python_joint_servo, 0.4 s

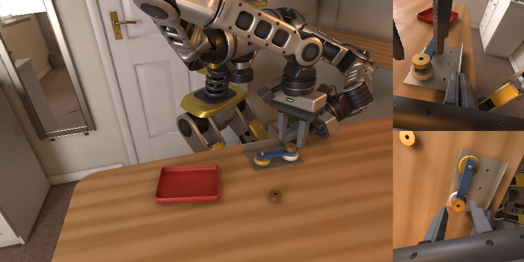R joints -39 137 36 123 -66 62 151, 361 -212 844, 0 0 -100, -100 7 0, 40. L joints 64 11 -80 87 120 -57 113, 316 -165 802, -50 -74 -45, -83 56 0, 3. Torso joints 264. Base. Camera 612 -709 1189, -67 55 -51, 67 73 -9
right.servo_j([-0.683, 2.389, 0.631, 2.153, -1.144, 1.077, 2.633])
right.gripper.move(0.040)
left.servo_j([1.117, 0.193, -1.397, 1.516, 2.090, -0.998, 1.969])
left.gripper.move(0.003)
torso.move(0.264)
base.move(0.000, 0.000, 0.000)

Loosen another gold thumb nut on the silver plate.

right.servo_j([-0.703, 2.400, 0.613, 2.157, -1.166, 1.043, 2.674])
left.servo_j([1.117, 0.194, -1.397, 1.517, 2.089, -0.997, 1.968])
left.gripper.move(0.000)
